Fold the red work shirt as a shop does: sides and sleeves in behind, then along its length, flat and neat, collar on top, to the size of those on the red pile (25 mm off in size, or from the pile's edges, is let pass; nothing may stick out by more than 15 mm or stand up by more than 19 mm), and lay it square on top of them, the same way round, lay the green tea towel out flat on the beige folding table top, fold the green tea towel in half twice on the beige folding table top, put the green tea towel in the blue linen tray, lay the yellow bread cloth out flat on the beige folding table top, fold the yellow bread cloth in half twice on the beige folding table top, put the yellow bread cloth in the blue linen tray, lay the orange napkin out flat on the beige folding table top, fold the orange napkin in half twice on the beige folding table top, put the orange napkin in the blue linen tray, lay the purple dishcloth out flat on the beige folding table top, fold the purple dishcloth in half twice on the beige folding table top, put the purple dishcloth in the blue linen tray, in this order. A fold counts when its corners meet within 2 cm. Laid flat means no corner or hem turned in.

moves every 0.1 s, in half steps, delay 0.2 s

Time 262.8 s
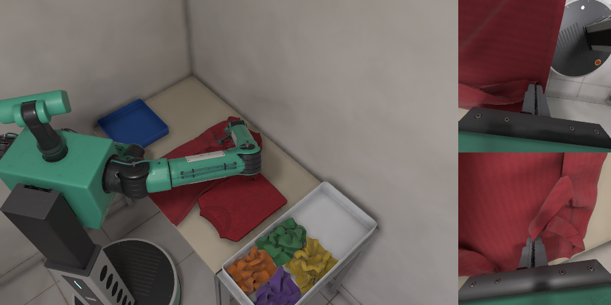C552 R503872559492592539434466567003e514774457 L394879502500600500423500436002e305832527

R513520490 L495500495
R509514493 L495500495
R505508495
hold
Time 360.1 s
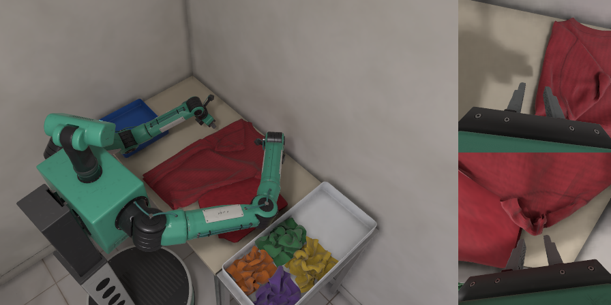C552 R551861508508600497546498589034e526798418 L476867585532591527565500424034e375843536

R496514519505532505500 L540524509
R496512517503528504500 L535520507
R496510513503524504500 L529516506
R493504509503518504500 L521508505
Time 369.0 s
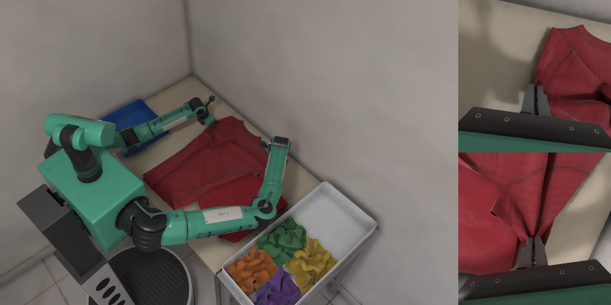C552 R552867506499600500550500587003e525801417 L475880597533591527565499424004e376841537

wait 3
R498500498
R494504503 L498498500
R491510505 L500500498
R487512506
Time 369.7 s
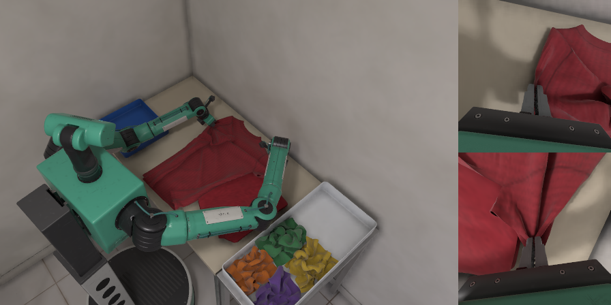C552 R552867506500600501550500587003e525801417 L475880597533591527565499424004e376841537

R489510506 L499502496
R493506505
R496502503
hold
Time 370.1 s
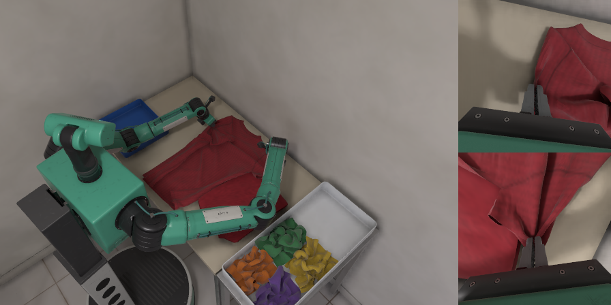C552 R550870508500600500550500587003e524803418 L475880597532591527565500424003e376842537

hold
L498498498500500500521
hold
hold
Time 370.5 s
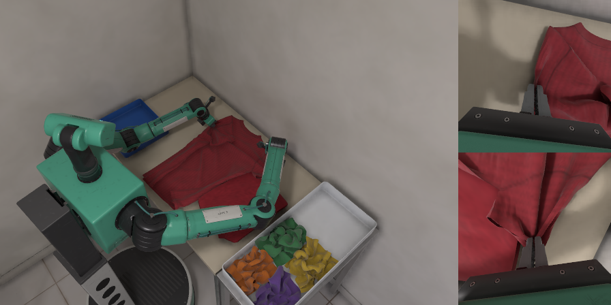C552 R550870508500600500550500587003e524803419 L475881596532591527565500424008e376842537

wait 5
L502498498
hold
hold
hold
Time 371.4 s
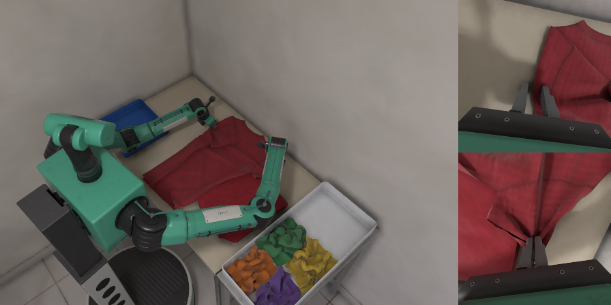C552 R550870508500600500550500587003e524803419 L476881596532591527565500424024e376842537

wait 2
L496492499
L495484497
L493472495
L493460493
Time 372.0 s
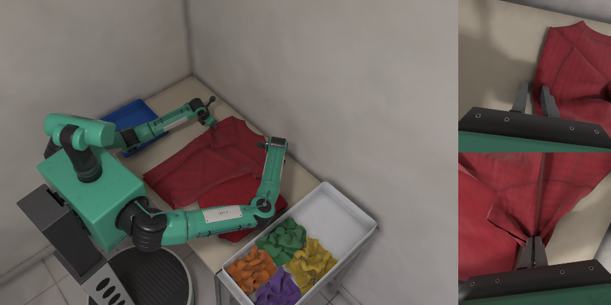C552 R550870508500600500550500587003e524803419 L475880596532591527565500424024e376841537

L493452491
L492448487500502500505
L496452470498512502500
L500460454499522504500
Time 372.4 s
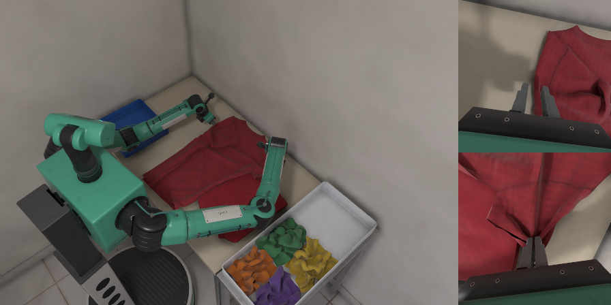C552 R550870508500600500550500587003e524803419 L474871594532591527564500423030e375841538

L504466441497530506500
L505468435495534509500
L506472439495532507500
L505476447497526505500
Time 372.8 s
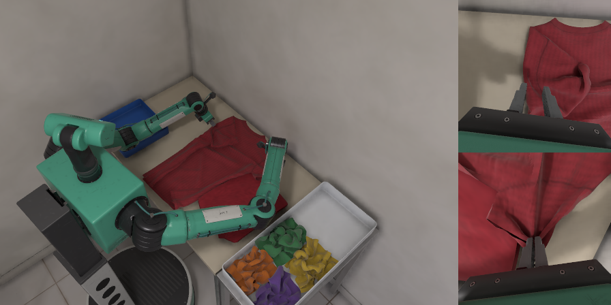C552 R550870508500600500550500587003e524803419 L475864585533592520551501414029e374841539

L503482463497518505500
L503486475498512502500
L500494488
hold
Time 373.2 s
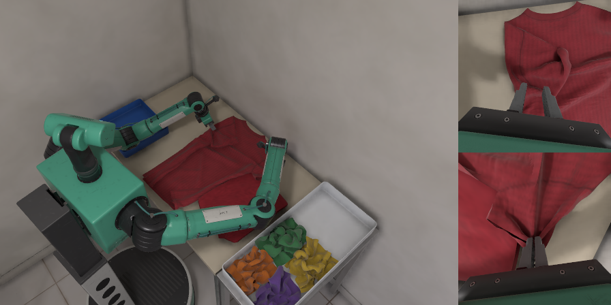C552 R550870508500600500550500587003e524803419 L476860575532594512536500407029e375840539

hold
hold
L504500497500498500500
L514502496500494500500
R498498498 L531508492500488500500
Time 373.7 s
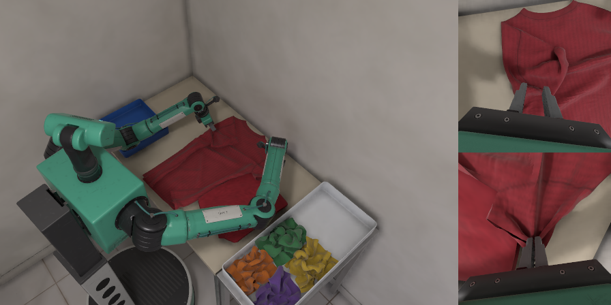C552 R550870508500600500550500587003e524803419 L477860574532594512535500406029e376840539

L545514490502482498500
L561522486502476498500
L567526487502472498503
L569528485502470498500
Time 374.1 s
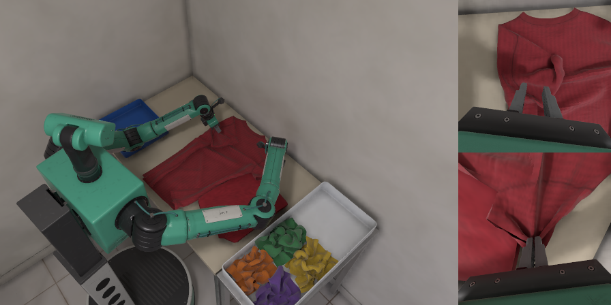C552 R550870508500600500550500587003e524803419 L484862573532594515544500410029e381839536

L561528486501472496496
L549528489501478496500
L537526493502486498500
L526528496
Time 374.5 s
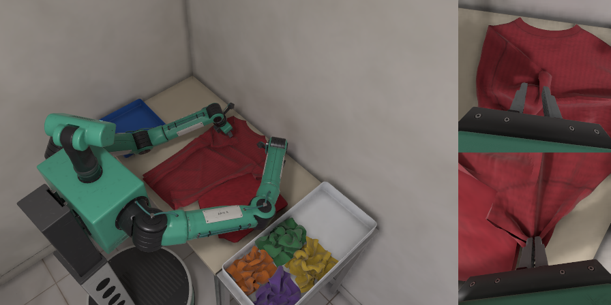C552 R550870508500600500550500587003e524803419 L498869570529593522561500421028e394836530

L516528500
L508526501
L504520501
L500514500
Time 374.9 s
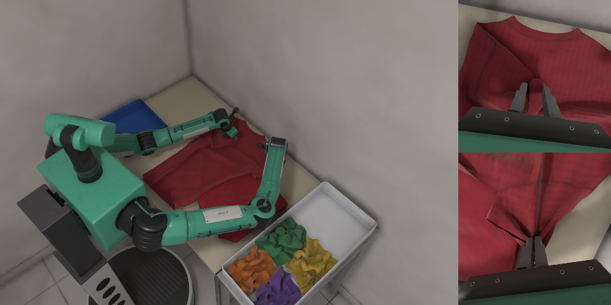C552 R550870508500600500550500587003e524803419 L504875570528593524564500423028e400834526

L500508500
hold
hold
hold
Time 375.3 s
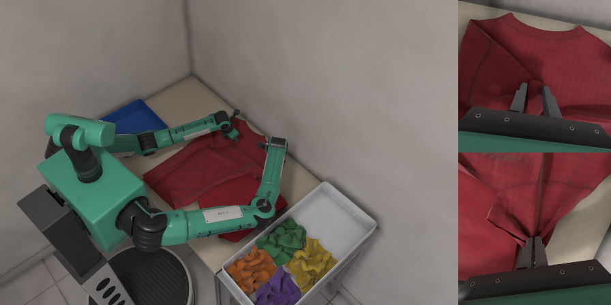C552 R550870508500600500550500587003e524803419 L504878570529593524564500423028e401834525

hold
hold
L494498501
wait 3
L496496501500500500494
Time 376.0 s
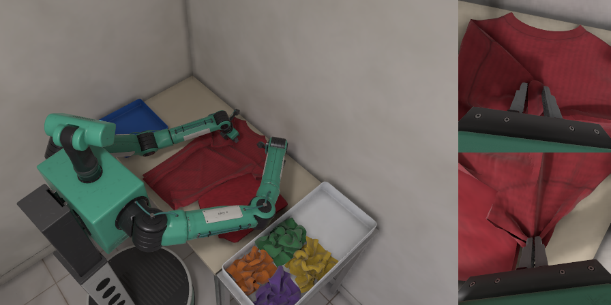C552 R550870508500600500550500587003e524803419 L504878570529593524564500423028e400834525

L494496503500500500489
L493496505
L493498505500500500483
L493498505
L492498503500500500480
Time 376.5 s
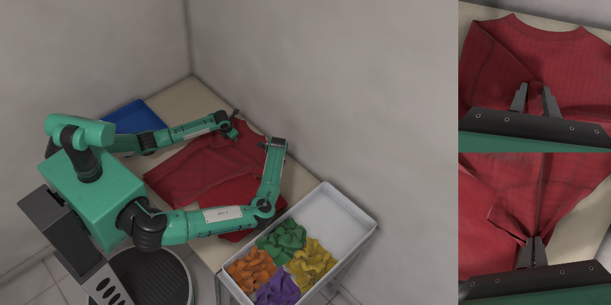C552 R550870508500600500550500587003e524803419 L504878571528593524564500423028e400834525

L492498503
L492498503500500500495
L493498505
hold
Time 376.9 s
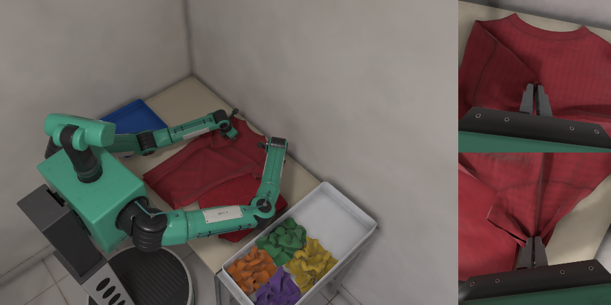C552 R550870508500600500550500587003e524803419 L503878572528593524564500423003e399834526

L494498503
hold
hold
hold
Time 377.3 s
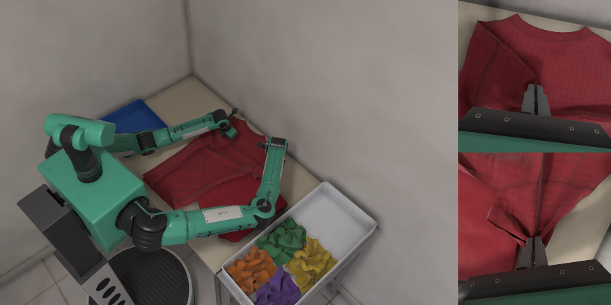C552 R550870508500600500550500587003e524803419 L502878572528593524564500423003e399834526

L498494498
L500490498
L501482496
L503474492
L502468488
L504468485
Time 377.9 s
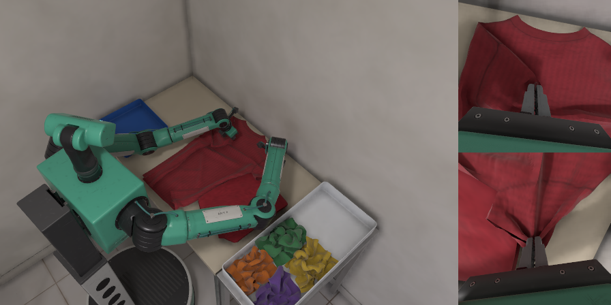C552 R550870508500600500550500587003e524803419 L502877572528593524564500423003e399834526

L507476479502498500500
L511484474505498503500
L512494468507498505500
L514500466507496505500e520488487
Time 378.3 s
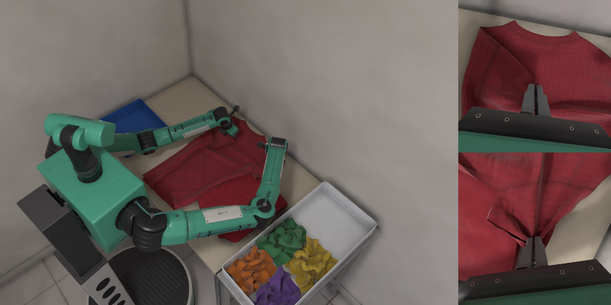C552 R550870508500600500550500587003e524803419 L504871569528593524565501424003e400833526

L512506466507496505500
L512506468507496505500
L510514472507496505500
L509520477507496505500
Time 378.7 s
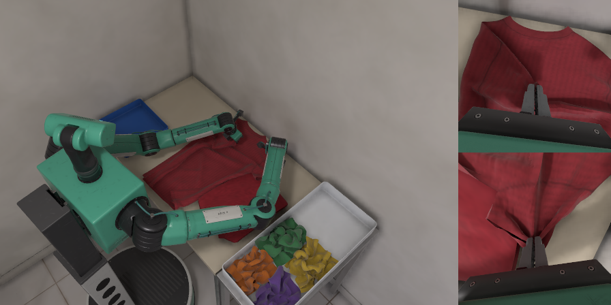C552 R550870508500600500550500587003e524803419 L508871562523592530566508425003e405832522

L509520479507496505500
L505518481507498505500
L504512487505498503500
L499508492502498502500
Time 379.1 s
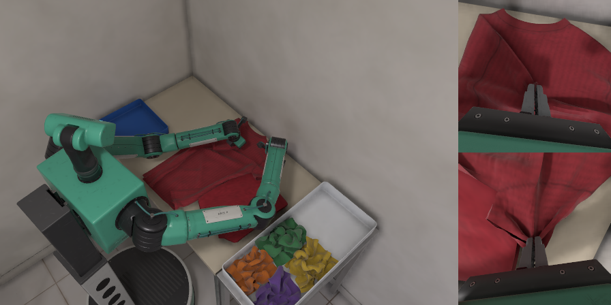C552 R550870508500600500550500587003e524803419 L510875557519592535568513428003e408831519

L499502496
hold
hold
hold
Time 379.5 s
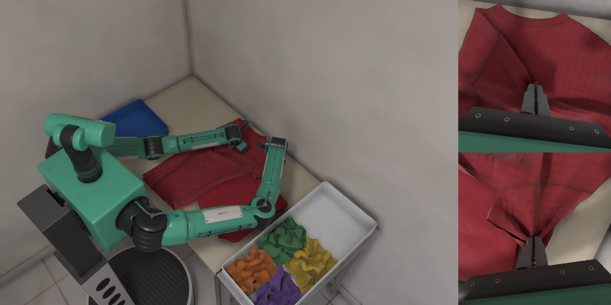C552 R550870508500600500550500587003e524803419 L511878555517591537568516429003e410830517

L496498499500500500514
L496498499500500500511
hold
hold
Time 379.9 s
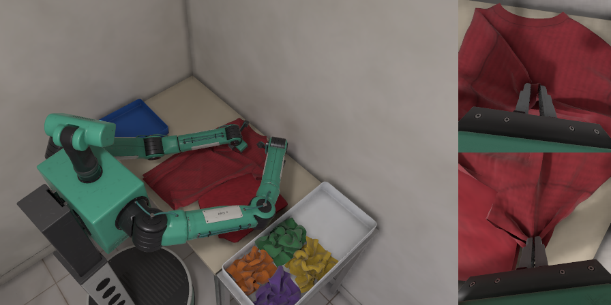C552 R550870508500600500550500587003e524803419 L511878555517591537568516429017e410831517

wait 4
L500494498
L501492496500500500504
L505490489
L506486485500500500503
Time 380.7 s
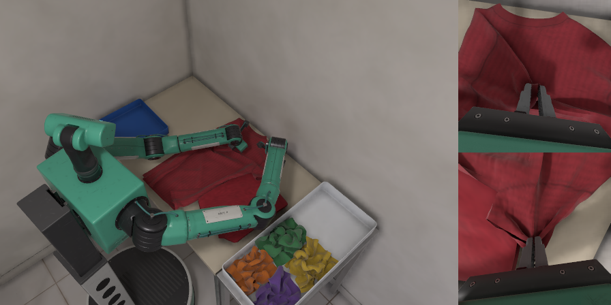C552 R550870508500600500550500587003e524803419 L511877555517591537568516429018e410830516

L500472486498502498500
L489458491494502497507
L475450495490504497500
L467446496488504498500
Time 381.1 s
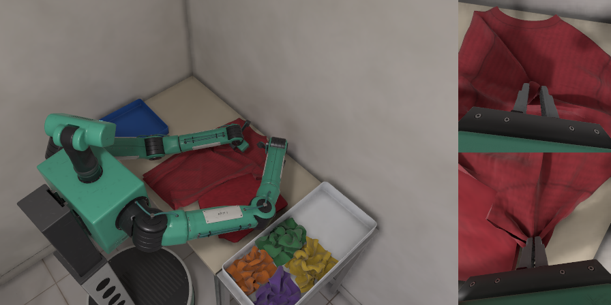C552 R550870508500600500550500587003e524803419 L512872552518592535568514428028e410830517

L447454497490504497500
L429470496492504499500
L410484494494506501500
L402488491496506503505
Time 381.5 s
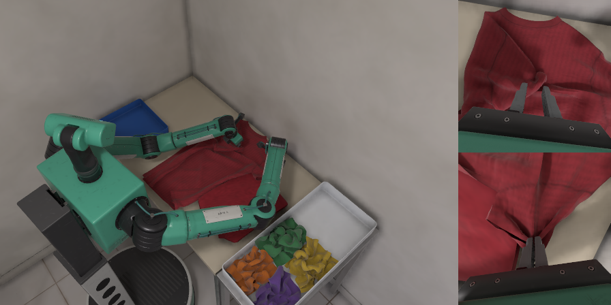C552 R550870508500600500550500587003e524803419 L504864552520594528566508425028e405833520

L398492492496506503500
L398492490494504503496e426538520
L398492492494504503500
L398492492495506505500
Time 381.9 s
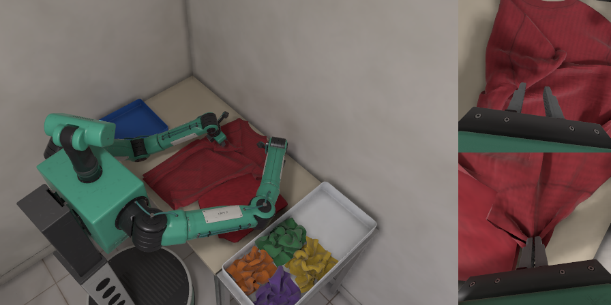C552 R550870508500600500550500587003e524803419 L484861550521595525562506422033e389844524

L398494492495506505500
L398492492496506503500
L400492489496506503500
L400492489494504503500e423516511
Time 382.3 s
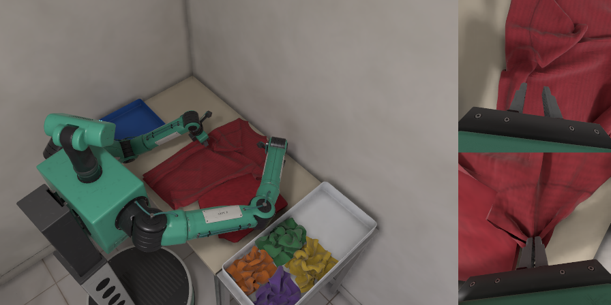C552 R550870508500600500550500587003e524803419 L464859548520596521559505419029e373851527

L400494491494504503500e410498533
L398494492494506503500e395476557
L396494492494506503500e386458568
L396492490494506503500e382442567
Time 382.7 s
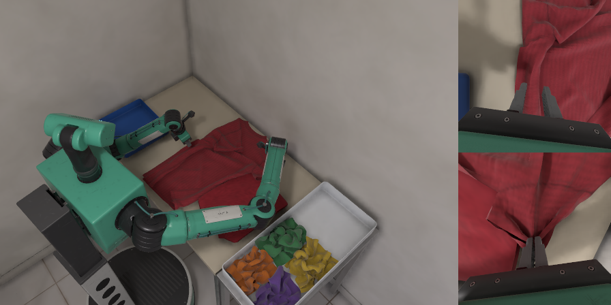C552 R550870508500600500550500587003e524803419 L441858546520597517555503417029e350853534

L400490489494506503500e381430563
L402490489494504503503e383418556
L412494490494504503500e395418545
L424494492496504503500e413434526
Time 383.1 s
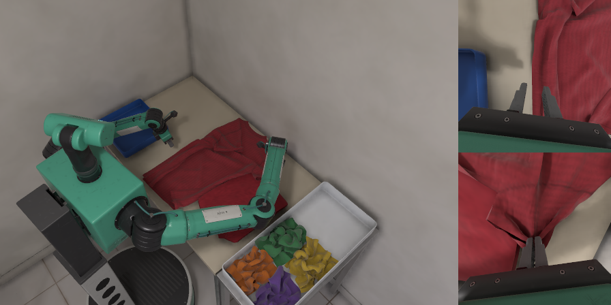C552 R549870508500600500550500587003e524803419 L422856545519597514552502415029e331843544

L447496495496502503496
L467498496
L485498496
hold
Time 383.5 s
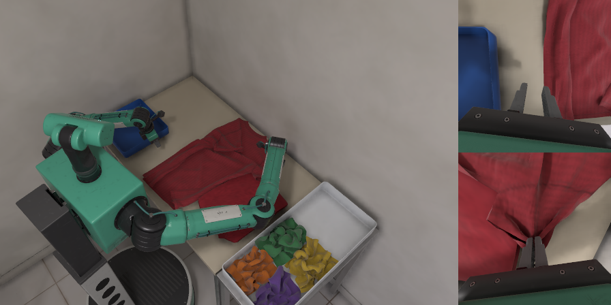C552 R549870508500600500550500587003e524803419 L408855543518598511550500414028e311830550

hold
L498498498500502500500
hold
hold
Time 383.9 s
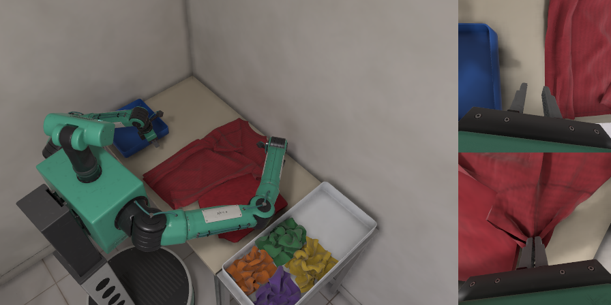C552 R549870509500600500550500587003e524803419 L408855543518598510550500413028e310829550

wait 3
L502500498
hold
hold
L500498498
hold
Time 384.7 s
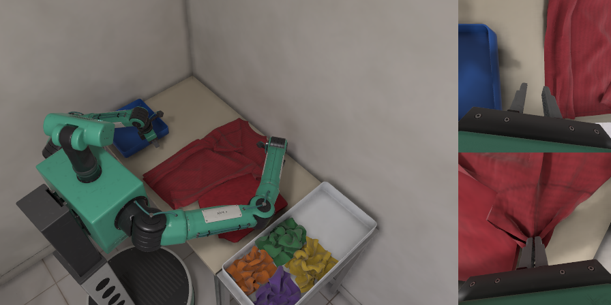C552 R549870508500600500550500587003e524803419 L408855543518598510550500413028e310829550

L502498500500500500503
L508500501500498500500
L521502503502498500496
L542504508504496497500
L562504514506494497496
L581506517508494497500
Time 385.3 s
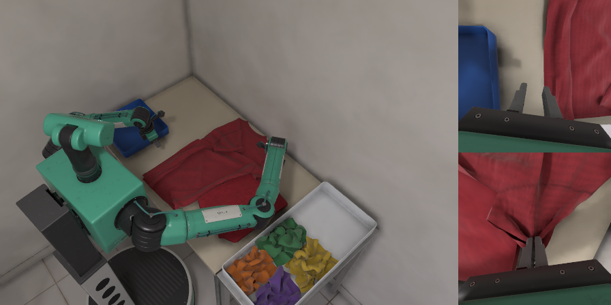C552 R549870508500600500550500587003e524803419 L411856544518598511551501414024e315831550

L593508520508494497496
L596506521508492497500
L594504522508492497497
L596506521510492497500
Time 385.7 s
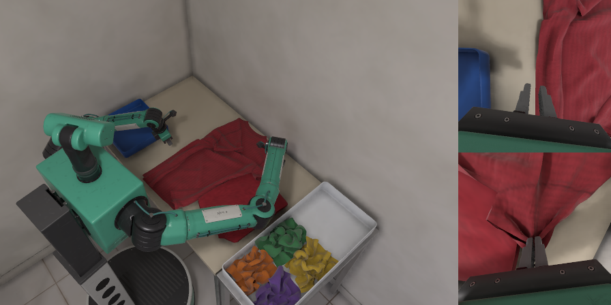C552 R550870508500600500550500587003e524803419 L426858547519597516554503416016e329835551

L598508523510492497496
L598508523510492497500
L598506523508492497500
L596506521508492497500
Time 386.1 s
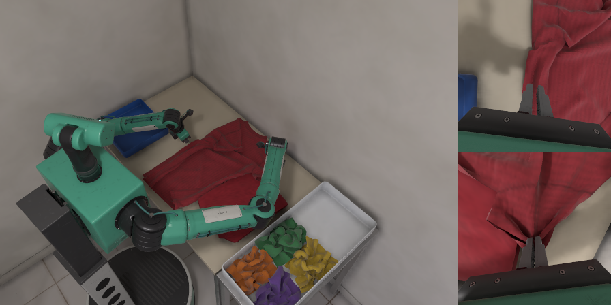C552 R550870508500600500550500587003e524803419 L446859552519596522559507420009e348836550

L598508521510492497491e589482488
L598508523509492495500
L596508523509492495500
L587514518508494497500
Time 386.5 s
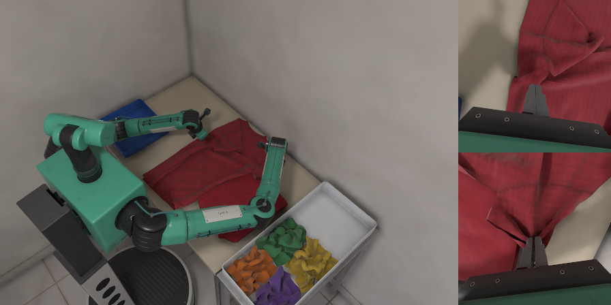C552 R550870508500600500550500587003e524803419 L467862557519594529564511424000e367834547

L579520514506496497500
L566526509
L557530504
L555532503
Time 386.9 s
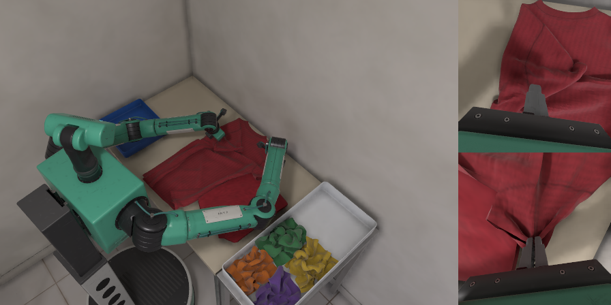C552 R550870508500600500550500587003e524803419 L488866561519592534568513427000e387830541

L555534503
L555536501
L552534499
L540526495
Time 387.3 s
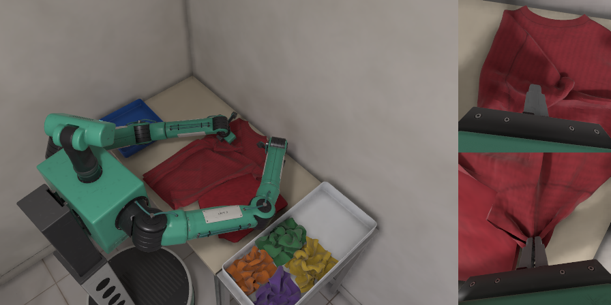C552 R550870508500600500550500587003e524803419 L499872562519592535568513428000e395828536

L523522489
L512514484
L509508481
L511502478
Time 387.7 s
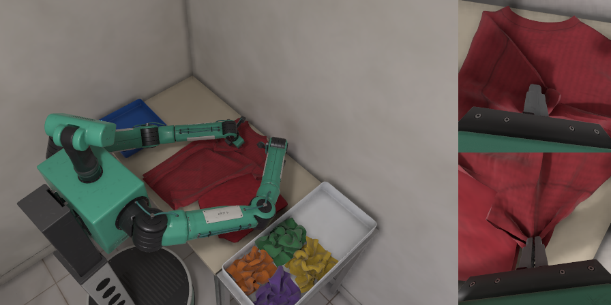C552 R550870508500600500550500587003e524803419 L508879561519592535568513428000e405825528

L511502476
L513498476
L513498476
L511498476
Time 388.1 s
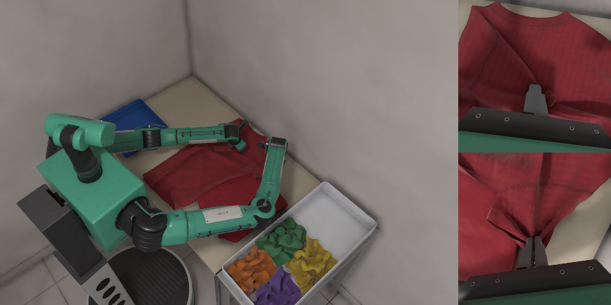C552 R550870508500600500550500587003e524803419 L511880557519592535568513427000e407825526

L511498476
L511498476
L511498478
L513498476
